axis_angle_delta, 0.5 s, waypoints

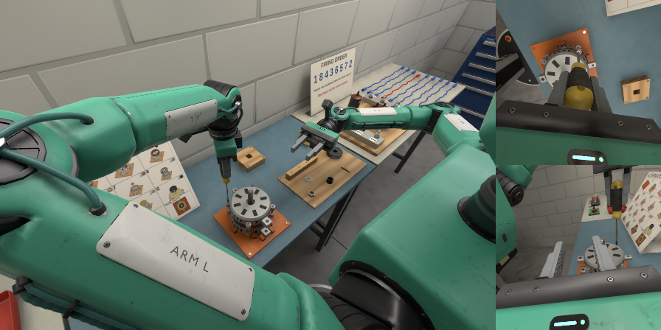R 436 -63 238, -21 98 -6, 98 21 0, 42. L 505 161 243, 0 0 -100, 93 -37 0, 31. Base. Camera 112 369 700, 57 -41 -71, -58 -82 1

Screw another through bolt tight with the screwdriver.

right position: 0.0 0.0 0.0; rotation: 0.61 -0.62 -0.49 0.1
left position: 0.0 -0.1 -0.8; rotation: 0.00 0.03 -1.00 24.3; gripper: 0.0
base: 0.0 0.0 0.0
